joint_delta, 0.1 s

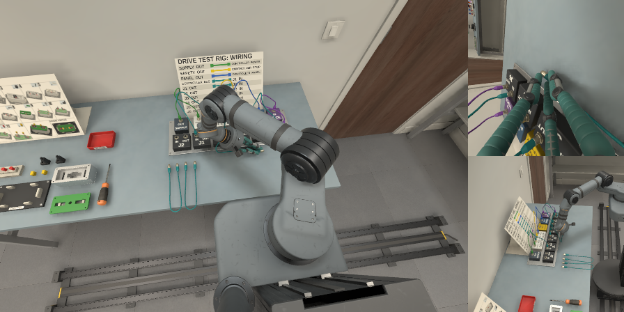R joints 18 -59 90 75 -58 70 -3, 487 -25 22, -4 -75 -66, -85 37 -37, 17. Torso joints 890. Base. Head -8 62. Camera 3 160 904, 46 -7 -88, -14 -99 0

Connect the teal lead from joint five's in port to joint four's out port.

R535467463540513467519483 B500500500 E499500
